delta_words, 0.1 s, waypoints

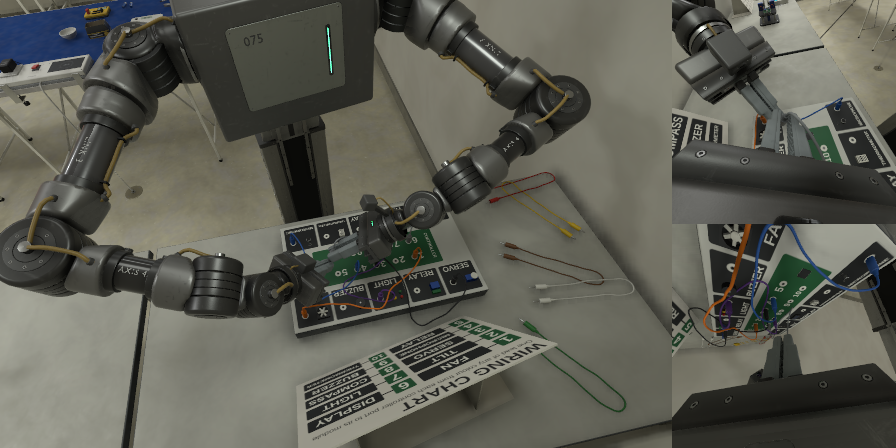R -65 664 351, 50 64 58, -76 0 65, 2. L -44 640 369, -86 50 -13, 4 33 94, 11. Base. Camera 831, -5 82 57, 100 6 0

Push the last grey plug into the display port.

R right 0 tipaway 0 close 2 L right 1 tipaway 0 close 11 B500500501
